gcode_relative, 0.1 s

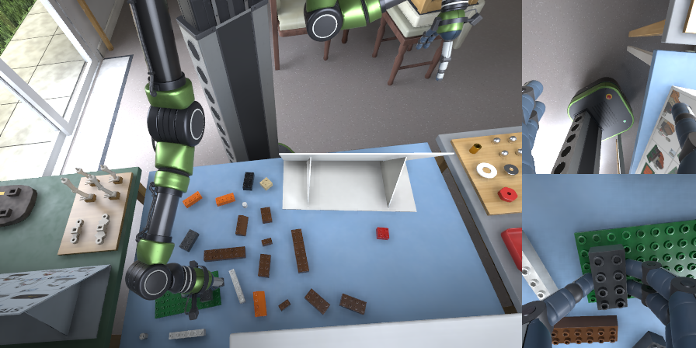R 391 -492 39, -2 -3 -100, -46 -89 4, 25, tips 0 -21 144, 12 21 146, -12 22 146. L 328 441 252, 0 0 -100, 82 -58 0, 126, tips 0 75 145, 12 -74 147, -12 -74 147. Base. Camera 634 -374 863, -46 24 -86, 60 79 -10

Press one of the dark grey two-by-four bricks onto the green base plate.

T1 G91 G1 X0.0 Y0.0 Z0.0 A0.0 B0.0 C0.0 S10.2
